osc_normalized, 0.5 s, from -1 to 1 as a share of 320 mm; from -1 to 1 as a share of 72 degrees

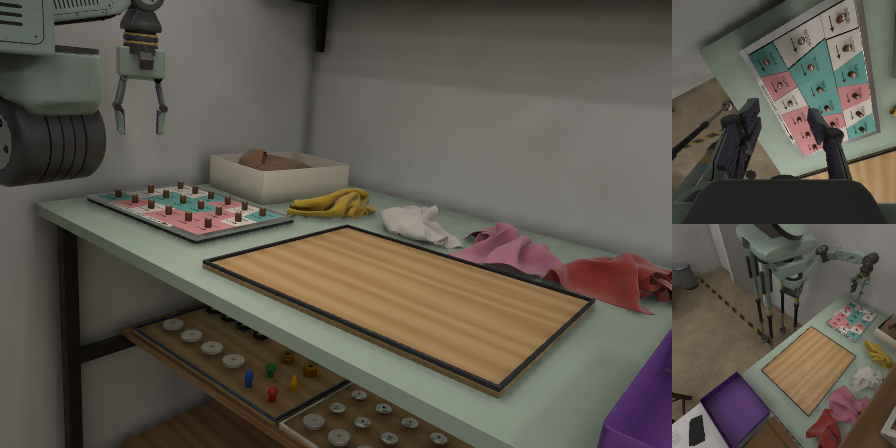R 472 384 175, 0 1 -100, 98 -19 0, 60. Base. Camera 97 -746 319, 60 76 -26, 80 -59 9

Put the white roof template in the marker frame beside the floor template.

[-0.008, -0.015, 0.014, 0.000, 0.000, 0.000, -0.01, 0.000, 0.000, 0.000]
